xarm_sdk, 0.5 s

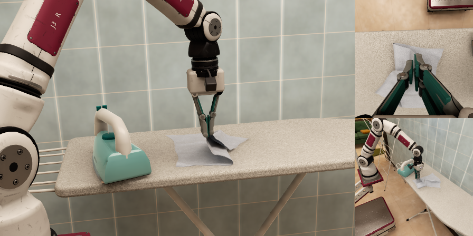R 642 -413 972, 1 -1 -100, 4 100 -1, 2. Camera -384 -213 1302, 95 -12 -28, -14 -99 -5
arm.set_servo_cartesian([642.4, -412.7, 972.0, -179.3, 0.3, 177.8])
arm.set_gripper_position(13)

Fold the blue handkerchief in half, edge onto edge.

arm.set_servo_cartesian([646.0, -351.2, 923.1, -179.7, 0.2, 177.8])
arm.set_gripper_position(24)
